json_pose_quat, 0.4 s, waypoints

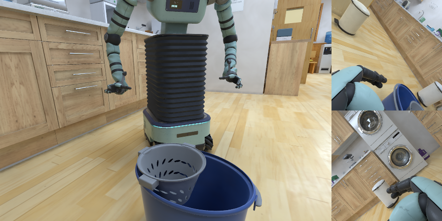R 287 -370 477, 91 41 0, 41 -91 4, 81, tips 13 -10 103, 18 89 104, 3 89 105. L 347 175 484, 40 -91 -8, -87 -40 29, 81, tips 13 10 103, 18 -89 104, 3 -89 105. Camera 1118 -411 599, -92 29 -28, 30 95 -3
{"right": {"position": [0.287, -0.370, 0.477], "rotation": [0.132, -0.688, -0.162, -0.695], "gripper": 0.081, "thumb": [0.013, -0.010, 0.103], "index": [0.018, 0.089, 0.104], "middle": [0.003, 0.089, 0.105]}, "left": {"position": [0.347, 0.175, 0.484], "rotation": [0.452, 0.667, -0.308, 0.506], "gripper": 0.081, "thumb": [0.013, 0.010, 0.103], "index": [0.018, -0.089, 0.104], "middle": [0.003, -0.089, 0.105]}}

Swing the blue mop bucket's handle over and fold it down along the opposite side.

{"right": {"position": [0.287, -0.370, 0.438], "rotation": [0.132, -0.689, -0.162, -0.694]}, "left": {"position": [0.347, 0.175, 0.446], "rotation": [0.452, 0.667, -0.307, 0.506]}}
